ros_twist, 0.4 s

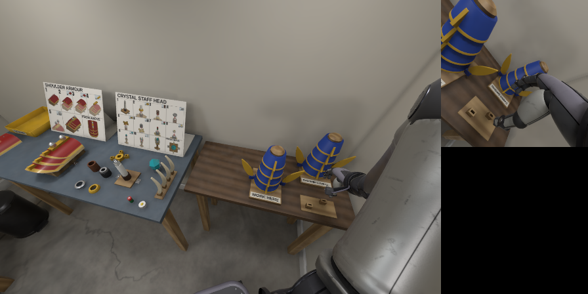R 326 -479 227, 5 -6 -100, 89 -46 8, 60, tips 13 3 105, 20 75 105, 5 76 105, -8 34 55. Base. Head -15 46. Camera 128 -23 745, 67 -18 -72, -26 -97 0

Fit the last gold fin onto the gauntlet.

twist: {linear: {x: -0.006, y: -0.001, z: 0.001}, angular: {x: 0.00, y: 0.00, z: 0.00}}
gripper: {position: 0.060}
thumb: {thumb_x: 0.000, thumb_y: 0.000, thumb_z: 0.000}
index: {index_x: 0.000, index_y: 0.000, index_z: 0.000}
middle: {middle_x: 0.000, middle_y: 0.000, middle_z: 0.000}
ring: {ring_x: 0.000, ring_y: 0.000, ring_z: 0.000}
cmd_vel: {linear: {x: 0.000, y: 0.000}, angular: {z: 0.000}}
head: {pan: 0.00, tilt: 0.00}
